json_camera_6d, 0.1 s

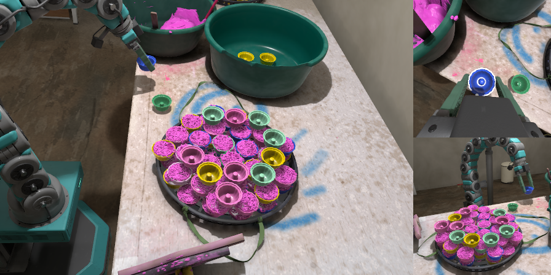R -183 -235 1081, 34 48 81, 44 68 -59, 57. Camera 1475, 10 -69 -72
{"arm": {"position": [-0.183, -0.235, 1.081], "rotation": [0.829, -0.559, -0.020, 0.443, 0.679, -0.586], "gripper": 0.057}}

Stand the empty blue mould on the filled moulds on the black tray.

{"arm": {"position": [-0.158, -0.226, 1.056], "rotation": [0.851, -0.523, -0.052, 0.388, 0.693, -0.608], "gripper": 0.051}}
